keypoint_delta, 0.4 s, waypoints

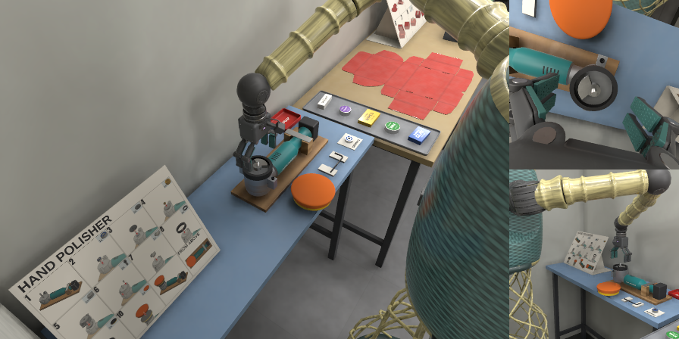R -25 768 827, 0 100 0, -59 0 -80, 111. Base. Camera 929, -3 71 71, 100 4 0

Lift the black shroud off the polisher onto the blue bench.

R499547501 B500500500
